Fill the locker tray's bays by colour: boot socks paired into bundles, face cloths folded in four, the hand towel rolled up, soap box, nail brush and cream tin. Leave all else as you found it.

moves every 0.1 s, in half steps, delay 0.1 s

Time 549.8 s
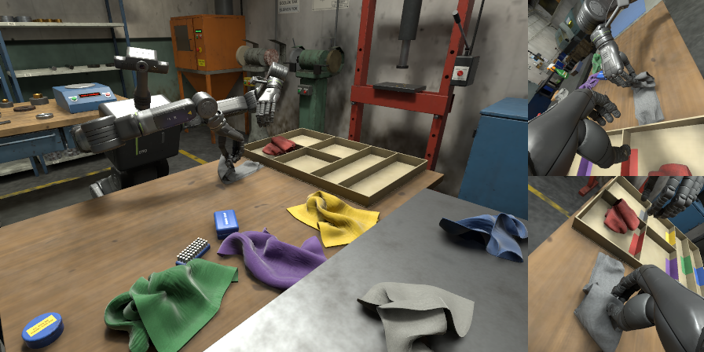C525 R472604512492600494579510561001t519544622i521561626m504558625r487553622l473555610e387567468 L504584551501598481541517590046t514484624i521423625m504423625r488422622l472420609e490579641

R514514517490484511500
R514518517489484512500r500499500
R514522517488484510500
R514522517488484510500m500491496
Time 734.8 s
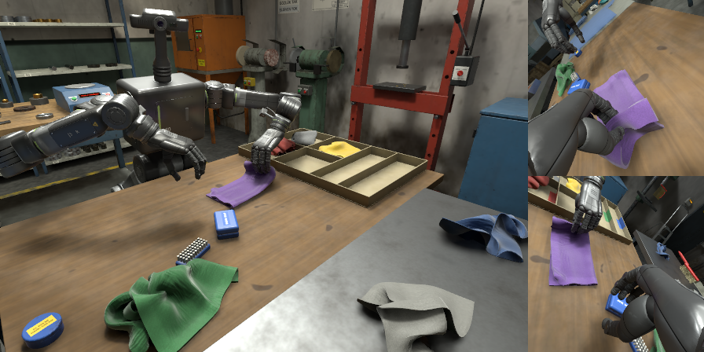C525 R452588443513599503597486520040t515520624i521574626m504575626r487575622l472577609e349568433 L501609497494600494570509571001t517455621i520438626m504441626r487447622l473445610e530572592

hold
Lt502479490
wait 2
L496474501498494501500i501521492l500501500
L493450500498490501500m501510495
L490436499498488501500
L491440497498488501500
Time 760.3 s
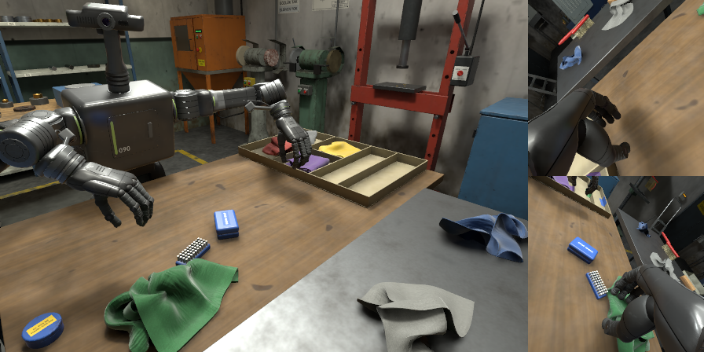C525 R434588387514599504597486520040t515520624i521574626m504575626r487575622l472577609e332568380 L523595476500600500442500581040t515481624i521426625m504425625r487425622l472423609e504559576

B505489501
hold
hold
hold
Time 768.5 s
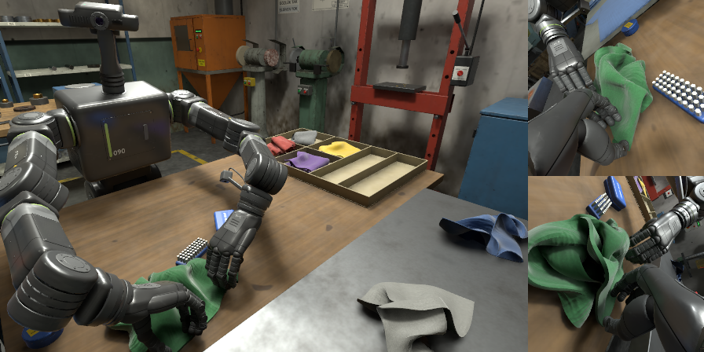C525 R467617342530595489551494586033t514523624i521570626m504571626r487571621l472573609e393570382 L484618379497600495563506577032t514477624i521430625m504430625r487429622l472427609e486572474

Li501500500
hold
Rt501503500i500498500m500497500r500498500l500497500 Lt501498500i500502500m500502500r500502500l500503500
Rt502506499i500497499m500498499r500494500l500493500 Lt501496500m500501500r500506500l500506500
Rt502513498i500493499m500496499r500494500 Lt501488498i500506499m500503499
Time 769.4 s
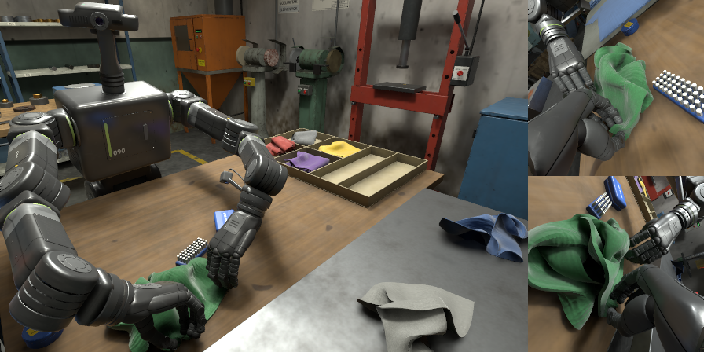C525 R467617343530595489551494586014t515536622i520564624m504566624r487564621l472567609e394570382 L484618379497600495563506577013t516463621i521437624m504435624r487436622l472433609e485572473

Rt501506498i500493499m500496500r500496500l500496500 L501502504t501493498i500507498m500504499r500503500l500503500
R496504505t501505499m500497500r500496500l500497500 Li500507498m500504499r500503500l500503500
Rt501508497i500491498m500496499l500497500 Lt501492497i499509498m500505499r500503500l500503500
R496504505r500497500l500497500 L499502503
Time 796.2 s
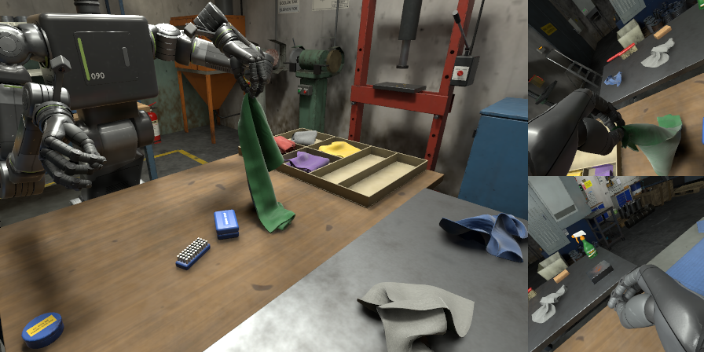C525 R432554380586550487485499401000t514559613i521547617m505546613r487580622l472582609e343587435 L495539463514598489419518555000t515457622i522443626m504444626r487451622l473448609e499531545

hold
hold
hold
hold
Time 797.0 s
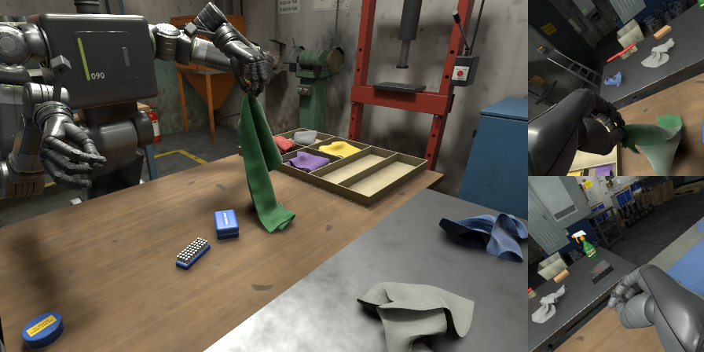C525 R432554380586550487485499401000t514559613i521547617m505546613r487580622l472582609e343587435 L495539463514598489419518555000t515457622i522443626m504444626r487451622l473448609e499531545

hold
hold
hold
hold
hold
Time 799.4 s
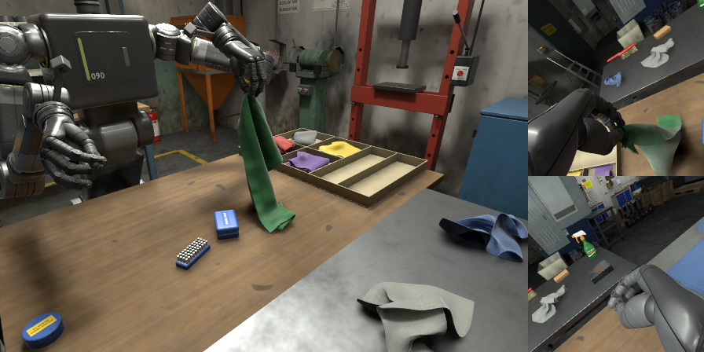C525 R432554380586550487485499401000t514559613i521547617m505546613r487580622l472582609e343587436 L495539463514598489419518555000t515457622i522443626m504444626r487451622l473448609e499531545

L495498492 B498505500
L495498492 B498506500
L492498488 B498507500
L493498485 B497507500
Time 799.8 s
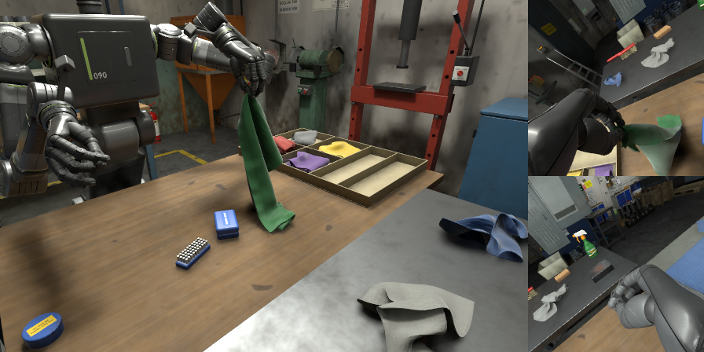C525 R432554383586550487485499401000t514559613i521547617m505546613r487580622l472582609e344587438 L495539463514598489419518555000t515457622i522443626m504444626r487451622l473448609e500531544

L492498484 B497508500
L491498482 B497509500
L491498482 B497509500
L491498482 B496510500
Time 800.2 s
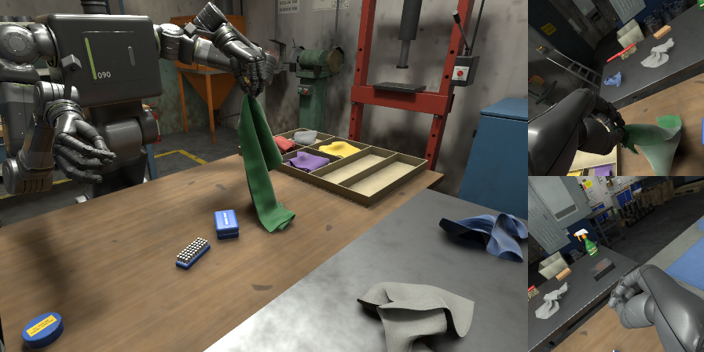C525 R434554386586550487485499401000t514559613i521547617m505546613r487580622l472582609e346587441 L495540463514598489419518555000t515457622i522443626m504444626r487451622l473448609e501531543

L489498479 B496511500
L487498477 B495512500
L487498477 B495512500
L487496477 B495512500
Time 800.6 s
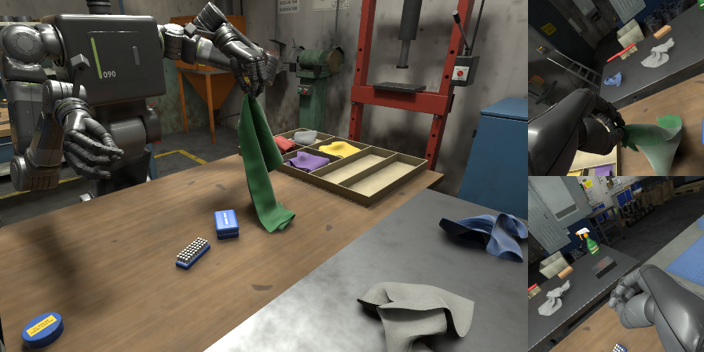C525 R436554390586550487485499401000t514559613i521547617m505546613r487580622l472582609e347587446 L495540463514598490419518555000t515457622i522443626m504444626r487451622l473448609e503532542

L488496474 B495513500
L487498473 B495514500
L487498473 B495514500
L487498473t504475488 B495515500
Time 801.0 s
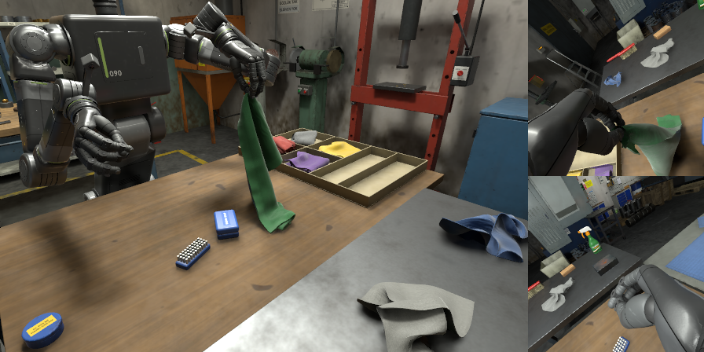C525 R438554396586550487485499401000t514559613i521547617m505546613r487580622l472582609e350587451 L495539463514598490419518555000t515457622i522443626m504444626r487451622l473448609e504532541

L486498471 B494515500
L483498470 B494515500
R498498501 L483498470 B494516501
L485498469m500511495 B494516501
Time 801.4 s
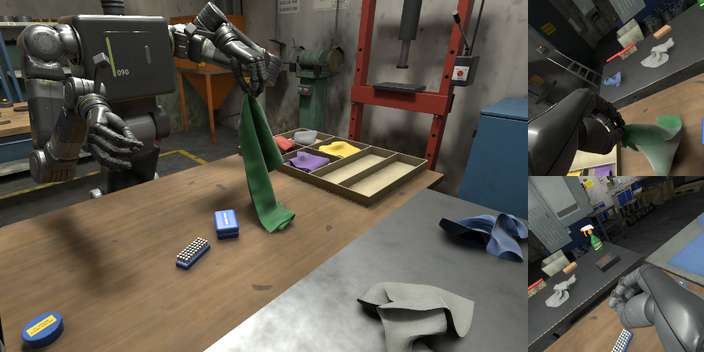C525 R441554402586550487485499401000t514559613i521547617m505546613r487580622l472582609e352587457 L495540463514598490419517555000t515457622i522443626m504443626r487451622l473448609e505531540

L486498468 B494516500
L485496469i497519492e492488469 B494516500
L484498468l500501500 B493517500
L484498468 B493517500
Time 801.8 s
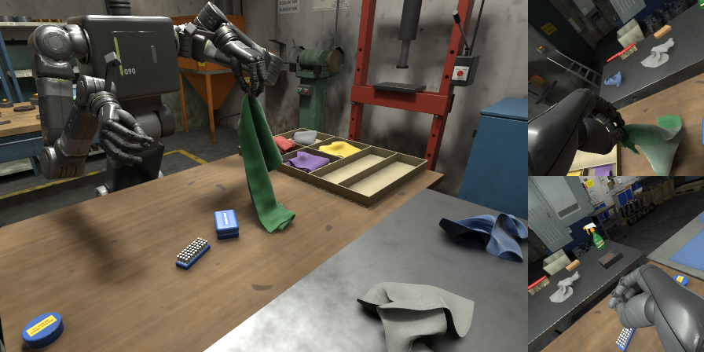C525 R444554409586550487485499401000t514559613i521547617m505546613r487580622l472582609e355587464 L495540463514598490418517555000t514457622i521443626m503444626r487451622l473448609e506530541

L483498470 B494517500
L485496469 B494517500
L486498468 B494517500
L485498469 B494516500
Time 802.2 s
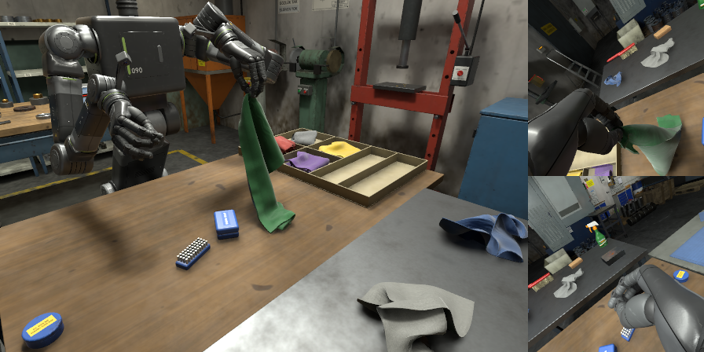C525 R447554415586550487485499401000t514559613i521547617m505546613r487580622l472582609e359587471 L495540463514598490419518555000t513457622i518442626m503444626r487451622l473449609e506529541

L485498469 B494516500
L484496468 B493516500
L484496472 B494516500
L484498472 B494516500
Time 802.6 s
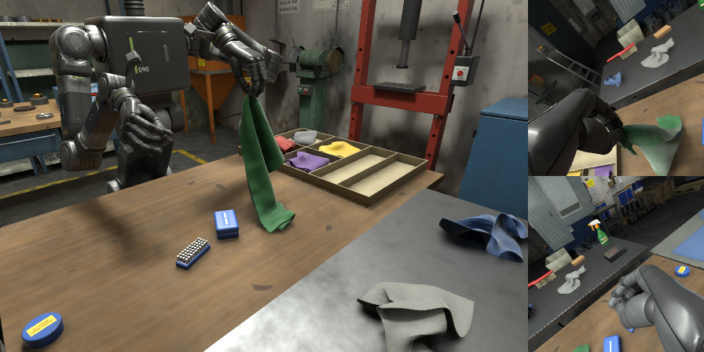C525 R450555422586550487485499401000t514559613i521547617m505546613r487580622l472582609e361587478 L495540463514598490418517555000t513457622i518442626m503444626r487451622l473449609e506528542

L487498473 B494515500
L487498473 B494515500
L485496474 B495514500
L485498474 B495514500
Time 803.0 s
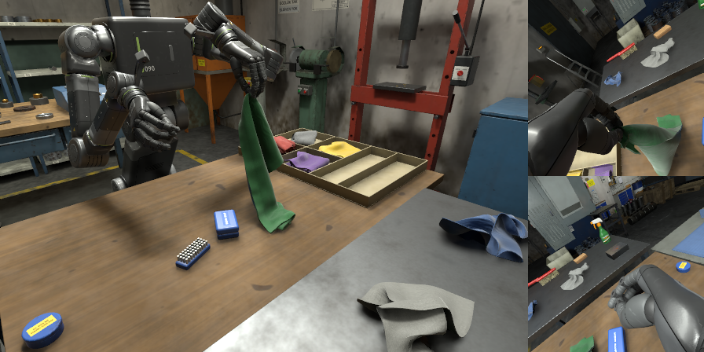C525 R453554429586550487485499401000t514559613i521547617m505546613r487580622l472582609e364587484 L495540463514598490418517555000t513457622i518442626m503444626r487451622l473449609e506527543

L489498476 B495513500
L487498477 B495513500
L489496479 B495513500
L489498479 B495512500
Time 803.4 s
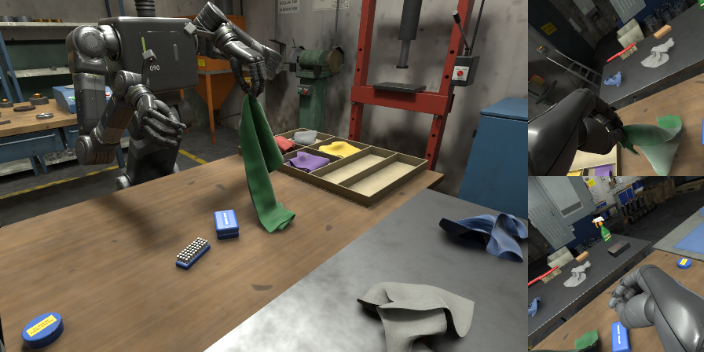C525 R455554435586550487485499401000t514559613i521547617m505546613r487580622l472582609e367587490 L495540463514598490418517555000t513457622i518442626m503444626r487451622l473449609e505526544

L491498482e491486487 B496511500
L491498482e491486487 B496510500
L491496482e489492486 B496510500
L490498485 B497509500
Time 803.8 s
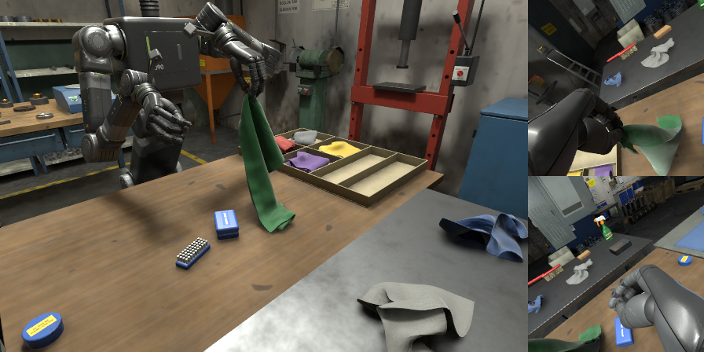C525 R457554439586550487485499401000t514559613i521547617m505546613r487580622l472582609e369586495 L495540463514598490419518555000t513457622i518442626m503444626r487451622l473449609e504524545

L491496487 B497508500
L494498487 B497508500
L493498490 B497507500
L495496492 B498506500
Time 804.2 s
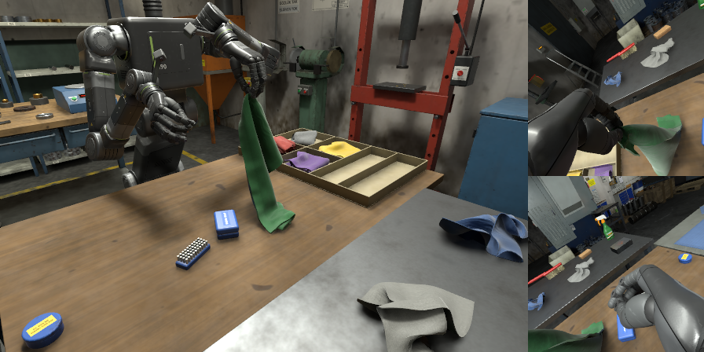C525 R459555443586550487485499401000t514559613i521547617m505546613r487580622l472582609e370586498 L495540463514598490418517555000t513457622i518442626m503444626r487451622l473449609e503523546

L496496493 B498505500
L496496493 B499504500
L497498495 B499503500
B499502500
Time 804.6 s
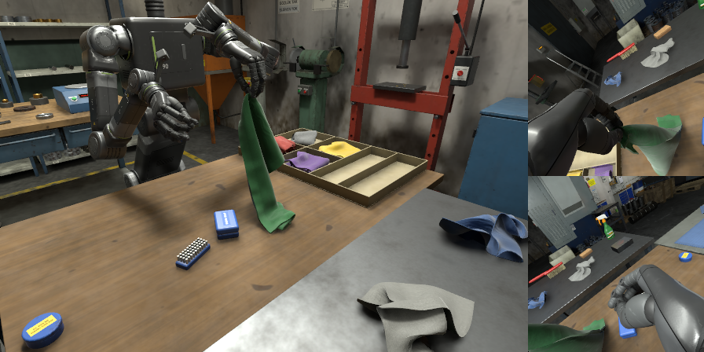C525 R460554445586550487485499401000t514559613i521547617m505546613r487580622l472582609e371586501 L495540463514598490419518555000t513457622i518442626m503444626r487451622l473449609e503523547

L498498501 B499502500
hold
hold
hold
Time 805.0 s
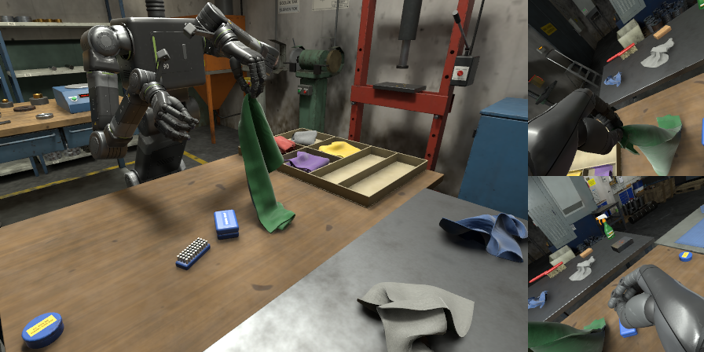C525 R460554446586550487485499401000t514559613i521547617m505546613r487580622l472582609e371586501 L495540463514598490419518555000t513457622i518442626m503444626r487451622l473449609e503523547

hold
hold
hold
hold
hold
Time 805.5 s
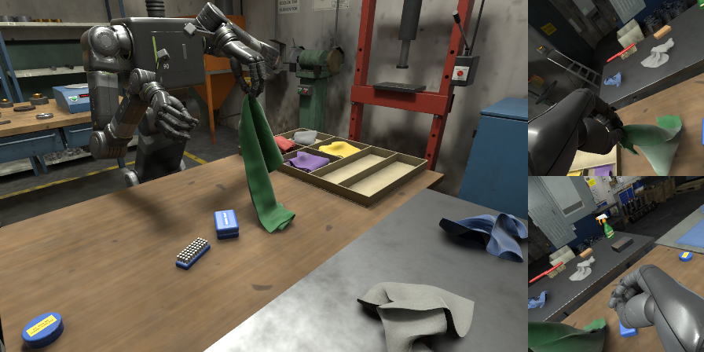C525 R460555446586550487485499401000t514559613i521547617m505546613r487580622l472582609e371586501 L495540463514598490419518555000t513457622i518442626m503444626r487451622l473449609e503523547

hold
hold
hold
hold
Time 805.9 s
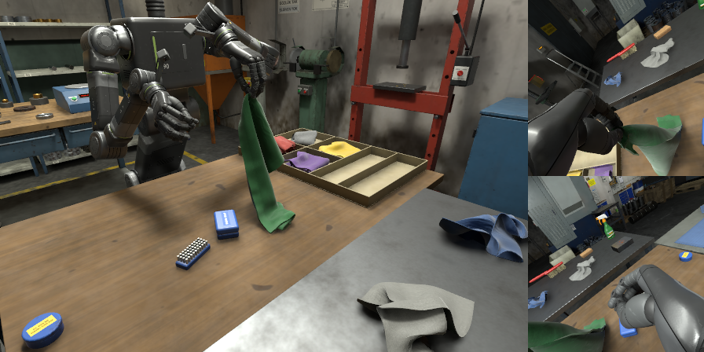C525 R460555446586550487485499401000t514559613i521547617m505546613r487580622l472582609e371586501 L495540463514598490419518555000t513457622i518442626m503444626r487451622l473449609e503523547

hold
hold
hold
hold
hold
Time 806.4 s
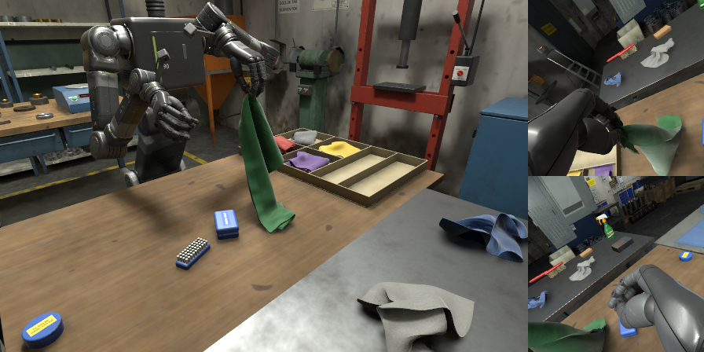C525 R460555446586550487485499401000t514559613i521547617m505546613r487580622l472582609e371586501 L495540463514598490419518555000t513457622i518442626m503444626r487451622l473449609e503523547

hold
hold
hold
hold
hold
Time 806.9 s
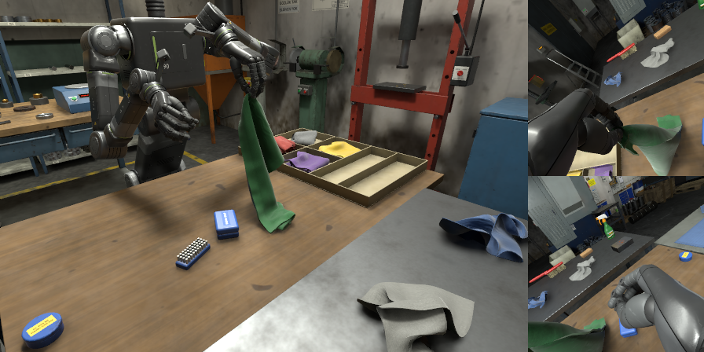C525 R460555446586550487485499401000t514559613i521547617m505546613r487580622l472582609e371586501 L495540463514598490419518555000t513457622i518442626m503444626r487451622l473449609e503523547

hold
hold
hold
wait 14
R502500506500502500500t499461511i501527508m498528512r500497500l500496500
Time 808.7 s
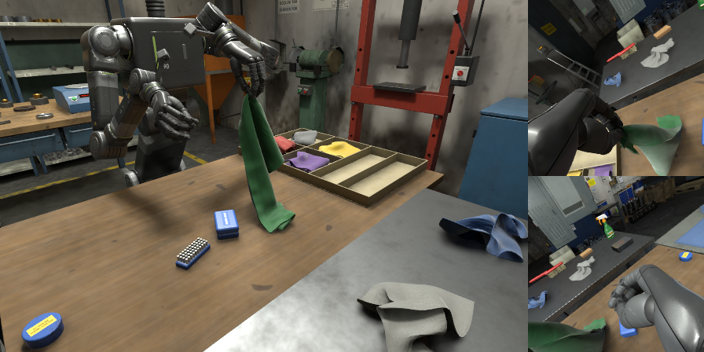C525 R460555446586550487485499401000t514559613i521547617m505546613r487580622l472582609e371586501 L495540463514598490419518555000t513457622i518442626m503444626r487451622l473449609e503523547

R506512520500508500500t501470511i501520508m499517510r500490500l500491500e499504513
R512526537500516500500t501471511i500516507m499515510r500489500l500487500e498506523
R518532546500520500500t500465511i501520507m499517509r500495500l500496500e501508528
R522534548500522500500t501471511i501517508m499514510r500494500l500494500e509508528
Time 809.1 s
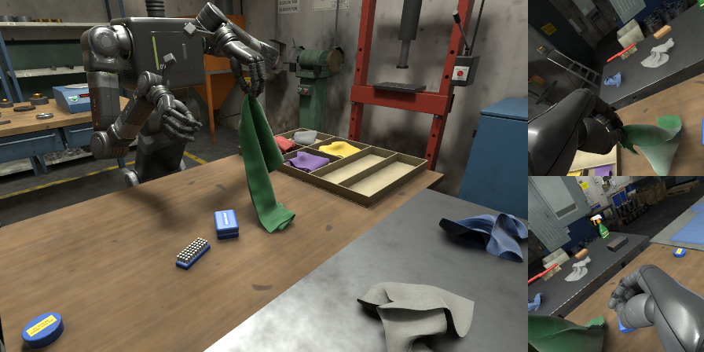C525 R461558450584550480478500403000t514558614i521546618m505545613r487570622l472571609e371587504 L495540463514598490419518555000t513457622i518442626m503444626r487451622l473449609e503523547

R523534550500522500500t501470510i502523507m499522511r500501500l500502500e512506526
R523530550500520500500t500463510i501524507m499527509r500507500l500507500e516504521
R524524549500518500500t500462510i502532507m499536511r500514500l500514500e523502514
R529522548500518500500t500453511i502538507m499538510r501515500l500517499e530502506
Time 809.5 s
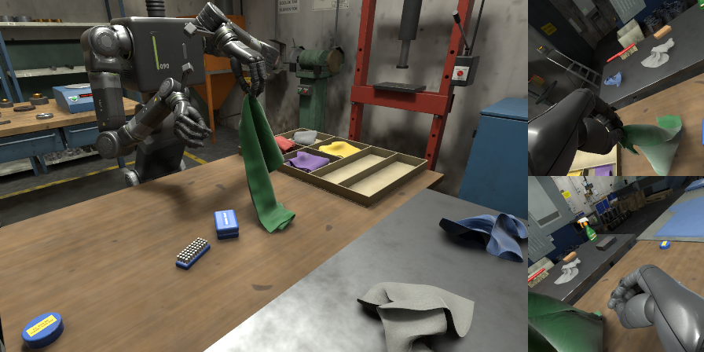C525 R466565459580550468463500407000t514558613i521546618m505546613r487573622l472575610e374588509 L495540463514598490419518555000t513457622i518442626m503444626r487451622l473449609e503523547

R532520546498518501500t499451512i503541508m498545513r500517499l500515498e537498502
R532518546498516501500t497444512i502544509m498550513r500517500l500514496e540496503
R532516546500516500500t497440512i500554508m499549513r500515499l500513495e544498517
R534514545500516500500t500434511i502550509m498550513r500513500l500512494e548500530
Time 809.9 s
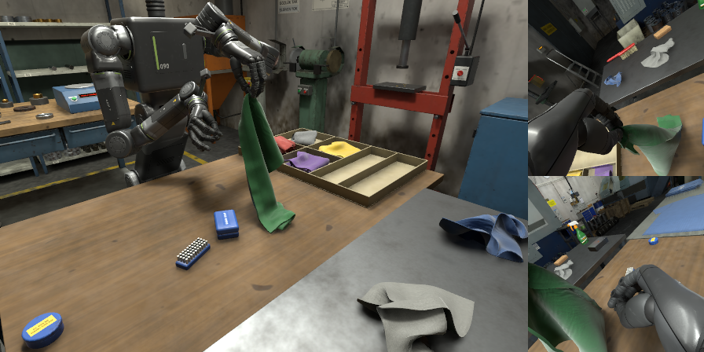C525 R471569467576550458453499412000t514559613i521547618m505548613r487592622l472593608e381588510 L495540463514598490419518555000t513457622i518442626m503444626r487451622l473449609e503523547

R536516544500516500500t500449503i498535498m500535505l500507496e550496537
R537516543500516500500t503494499i498494499m501490499r500482501l500487505e550492522
R541518538500514500500t501511499i498488499m501488499r500484501l499488505e554486506
R546518534500512500500t501502500i499498500m501503499r500502499l500501500e554482496
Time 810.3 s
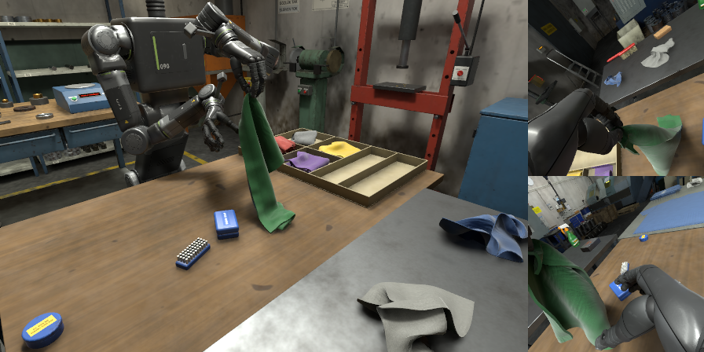C525 R479573476571549449442499418087t514495625i521599626m503595626r487600622l473598605e391587516 L495540463514598490419518555000t513457622i518442626m503444626r487451622l473449609e503523547

R547516529502512499500t500493499i500508499r500510499e558478493
R545512525502512499500t500491499m500511500e558476491
R528508518e541478471
Re522480450
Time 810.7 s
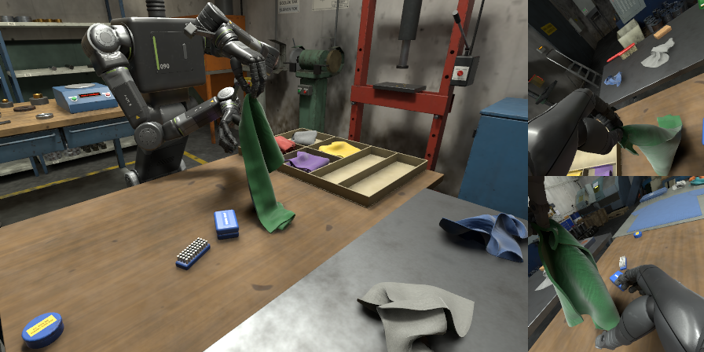C525 R489577482565549442434499425086t515496625i521598626m504598625r487598622l473597606e403583515 L495540463514598490419518555000t513457622i518442626m503444626r487451622l473449609e503523547

Re513480439
R502498499501500502500t500504500i500498500m500497500r500498500l499498501e517476446
R519504504501506502500t500504501i500499500m500499500r500496500e536472472
R539508508500510500500t500512501i500495501m500497500r500495500l500497501e551468493
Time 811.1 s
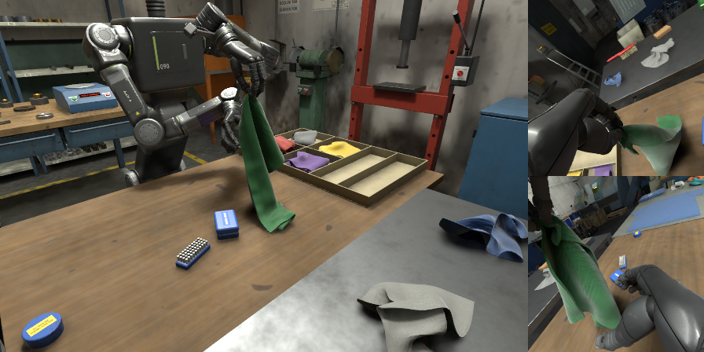C525 R490578482565549442434499425084t515498624i521597626m504597625r487598622l472596606e407579505 L495540463514598490419518555000t513457622i518442626m503444626r487451622l473449609e503523547

R545510504t500504500i500496500m500496500l500496502e547470496
R542508492t500505500i500491500m500492500r500493500l500493502e537470488
R536508479t500507499i500492499m500488500r500489500l500494501e530470480
R530506476t500510500i500491500m500488500r500489500l500494500e525472479
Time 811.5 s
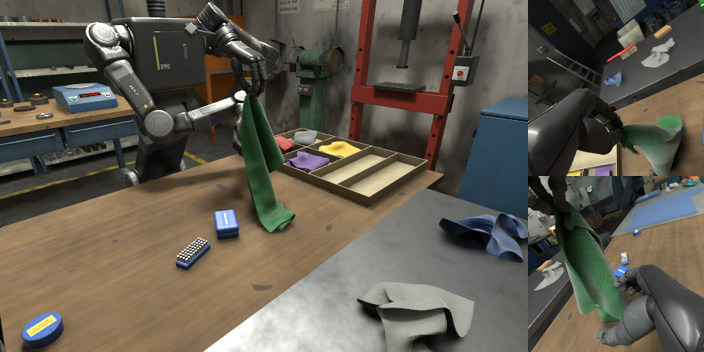C525 R500580482562549439430499428070t515504625i521590626m504591625r487590622l472589609e417572503 L496540463514598489418518555000t513457622i518442626m503444626r487451622l473449609e503523547

R518502484t500502500i500501500m500498500r500496500l500498500
Rt500508500i500495500m500497500r500496500l500496500
Rt500500499i500498500m500497500
Rt500503500
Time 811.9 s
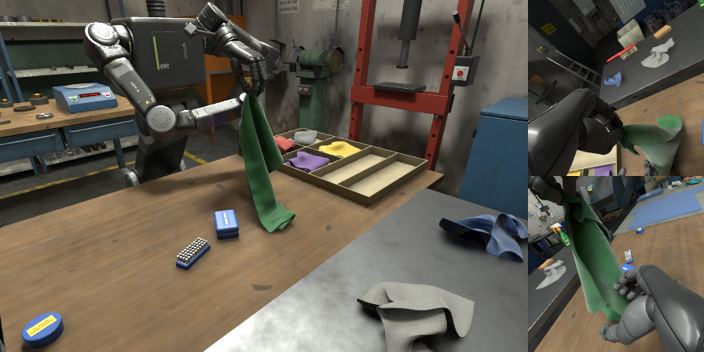C525 R503581479562549439431499428055t515513625i521584626m504583626r487582622l473583609e420568500 L495540463514598490419518555000t513457622i518442626m503444626r487451622l473449609e503523547

Rm500499500
Rt501511499i500494499m500498499
Rt500501500i500497500m500499500
Rt500505500i500498500m500498500
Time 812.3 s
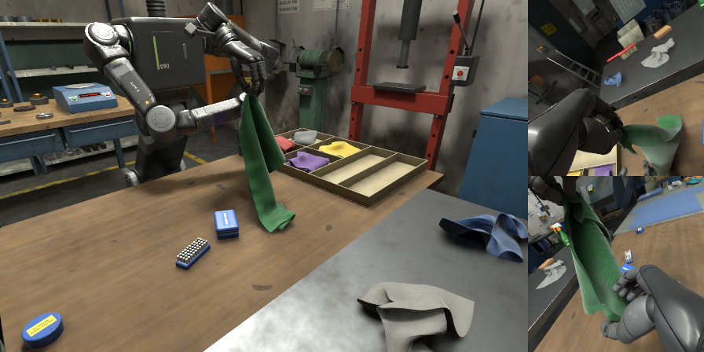C525 R503581479562550440431499428046t516518624i521580625m504580625r487580622l473582609e420568500 L495540463514598490419518555000t513457622i518442626m503444626r487451622l473449609e503523547

R502498496500498500500t499496500i500499500r500499500l500499500
R515500486500494500500e506486480
R524502475500490500500t500498500i500498500m500499500r500498500l500498500e509476466
R527502473500488500500e509472463
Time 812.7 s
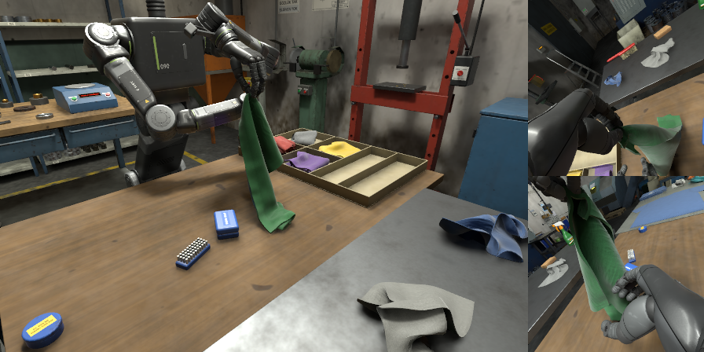C525 R505581477564549441433499426047t515516624i521578625m504578625r487580622l473581609e420568498 L495540463514598489419518555000t513457622i518442626m503444626r487451622l473449609e503523547

R526502474500490500500r500496500l500496500e511472469
R525500476t500506500i500497500m500498500r500494500l500494500e516470477
R525500479500498500500t500503500m500497500r500497500l500498500e520468482
R526500481t500506499i500496499r500496500l500496500e523468487
